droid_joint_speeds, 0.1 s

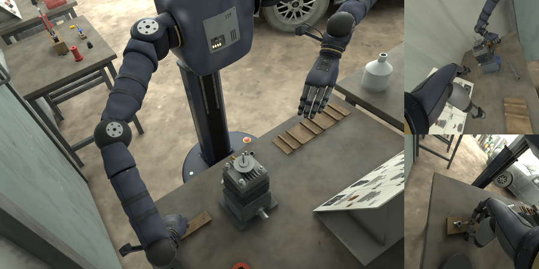R joints 73 49 -111 47 122 -95 -158, 446 -451 6, -5 3 -100, -86 50 5, 11, tips 17 29 106, 18 64 108, 7 44 74, -10 41 66, -21 40 59. L joints 85 57 -86 126 84 -44 9, 440 76 248, 3 -19 -98, -47 87 -18, 96, tips 15 14 122, 21 -109 123, 4 -109 124, -13 -109 121, -28 -107 100. Torso joints 691. Base. Camera 896 -456 894, -63 25 -74, 52 84 -16

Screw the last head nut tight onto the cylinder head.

[0.02, 0.07, 0.00, 0.12, -0.02, 0.05, 0.03, 0.96, 0.000, 0.000, 0.000, 0.002, -0.013, -0.009, 0.000, 0.000, 0.000, 0.000, 0.000, 0.000, 0.000, 0.000, 0.000, 0.00, 0.00, 0.00, 0.00, 0.00, 0.00, 0.00, 0.00, 0.000, 0.000, 0.000, 0.000, 0.000, 0.000, 0.000, 0.000, 0.000, 0.000, 0.000, 0.000, 0.000, 0.000, 0.000, 0.000, 0.000, 0.000, 0.00]
